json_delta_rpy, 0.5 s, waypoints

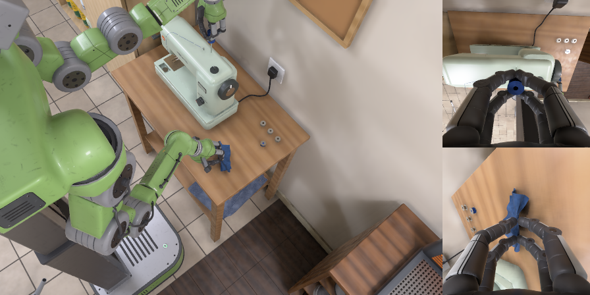R 475 -91 573, 55 -15 -82, -79 22 -57, 0, tips 18 -5 147, 18 11 147, -18 6 147, -18 -5 147. L 631 160 903, 0 0 -100, 1 -100 0, 0, tips 19 5 147, 18 -8 147, -18 -7 147, -18 6 146. Camera 84 -542 1831, 30 33 -89, 79 -62 3

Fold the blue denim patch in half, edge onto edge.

{"right": {"position": {"x": -11.0, "y": 2.8, "z": -6.7}, "rotation": {"roll": 0.0, "pitch": 0.1, "yaw": 0.0}, "thumb": {"thumb_x": 0.0, "thumb_y": 7.2, "thumb_z": -3.6}, "index": {"index_x": 0.0, "index_y": -11.2, "index_z": -4.2}, "middle": {"middle_x": 0.0, "middle_y": -9.3, "middle_z": -4.0}, "ring": {"ring_x": 0.0, "ring_y": 9.4, "ring_z": -4.4}}, "left": {"position": {"x": 0.5, "y": -0.2, "z": 0.8}, "rotation": {"roll": 0.0, "pitch": 0.0, "yaw": -0.4}, "thumb": {"thumb_x": -0.2, "thumb_y": -4.7, "thumb_z": -1.6}, "index": {"index_x": 0.0, "index_y": 7.5, "index_z": -2.8}, "middle": {"middle_x": 0.0, "middle_y": 6.3, "middle_z": -2.6}, "ring": {"ring_x": 0.0, "ring_y": -5.7, "ring_z": -2.1}}}
